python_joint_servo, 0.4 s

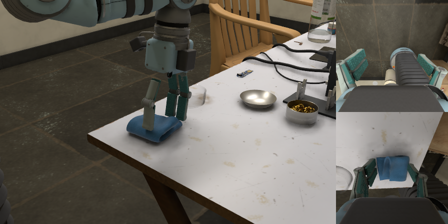R joints 33 22 55 15 -99 70, 404 -387 33, -17 -2 -99, -98 -12 17, 79. L joints 67 0 46 0 -113 0, 552 212 250, 0 0 -100, 0 -100 0, 120. Torso joints 332. Camera -106 -857 395, 66 59 -45, 67 -74 0
right.servo_j([0.574, 0.387, 0.961, 0.267, -1.730, 1.222])
right.gripper.move(0.079)
left.servo_j([1.175, 0.000, 0.801, -0.001, -1.975, -0.001])
left.gripper.move(0.120)
torso.move(0.332)

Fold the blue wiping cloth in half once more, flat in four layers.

right.servo_j([0.618, 0.368, 0.850, 0.232, -1.670, 1.204])
right.gripper.move(0.065)
left.servo_j([1.178, -0.001, 0.792, -0.001, -1.971, 0.000])
